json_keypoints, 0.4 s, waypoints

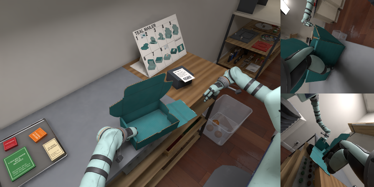R 403 -365 913, 19 54 -82, 18 80 57, 0, tips 18 37 67, 15 40 104, 5 36 63. L 539 46 871, 41 -15 -90, 19 98 -7, 4, tips 12 -31 104, 18 -47 104, 4 -49 105. Base. Camera 170 332 1575, 52 -51 -68, -70 -72 0
{"right": {"points": [379.5, -429.6, 1011.4, 400.7, -372.8, 907.3, 404.3, -356.8, 918.7], "thumb": [17.7, 37.1, 67.3], "index": [14.8, 39.7, 104.4], "middle": [5.1, 36.4, 62.6]}, "left": {"points": [489.8, 63.3, 978.8, 540.9, 57.6, 869.7, 536.2, 33.9, 871.4], "thumb": [12.3, -31.2, 104.1], "index": [18.5, -47.3, 104.5], "middle": [3.5, -48.7, 104.5]}, "base": [0.0, 0.0, 0.000]}

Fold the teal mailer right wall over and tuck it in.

{"right": {"points": [377.5, -450.6, 956.7, 395.9, -384.9, 857.5, 399.4, -369.8, 870.1], "thumb": [18.4, 37.6, 67.5], "index": [14.8, 39.5, 105.0], "middle": [5.1, 36.4, 62.5]}, "left": {"points": [491.0, 63.4, 978.7, 541.4, 55.1, 869.6, 537.3, 35.5, 871.1], "thumb": [15.0, -50.7, 96.2], "index": [17.0, -36.2, 99.8], "middle": [3.5, -43.1, 101.8]}, "base": [0.1, 0.0, 0.000]}
